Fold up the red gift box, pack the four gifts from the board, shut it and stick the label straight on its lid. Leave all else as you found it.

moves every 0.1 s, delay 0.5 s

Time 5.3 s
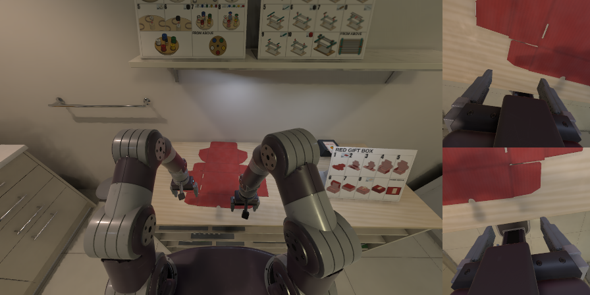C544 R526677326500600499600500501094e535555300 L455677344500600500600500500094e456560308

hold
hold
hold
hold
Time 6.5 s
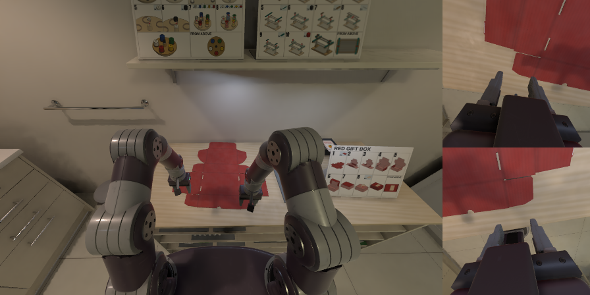C544 R533677334500600500600500500054e538556303 L449677351501600501600499499041e451561311

R534497536502501499500 L476497529502502501500
R534497535503501499500 L477501527502501501500
R534500534 L480509522502501501500
R533505533502501499500 L484518517502501500500
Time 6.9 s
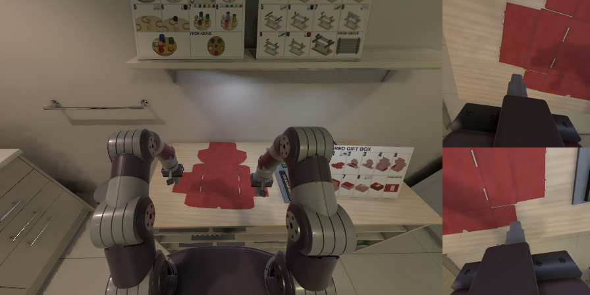C544 R548675349499600502600501498000e547559309 L439675364501600503600499498000e445565315

R525520525 L488526512
R516536515 L492532508
R509544506 L495535503501500501500
R504544501 L498534499
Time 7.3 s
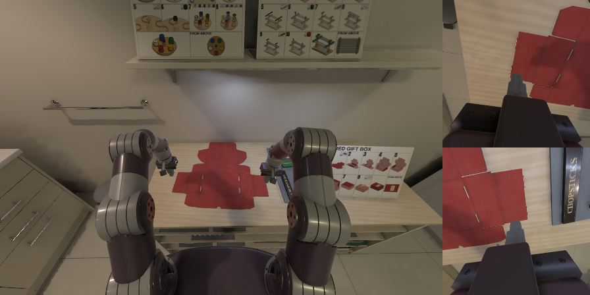C544 R563674365500600505600500497000e555564315 L429675376501600505600500496000e440571320

R501528499 L500521498
hold
R500500498501500500500 L500499498501500500500
hold
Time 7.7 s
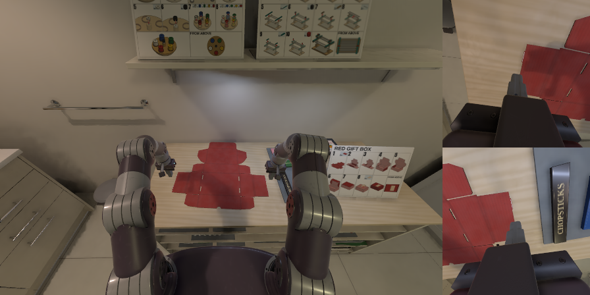C544 R572686374500600505600500496000e561576322 L424687381501600506600499495000e436582326

hold
hold
hold
R499499500
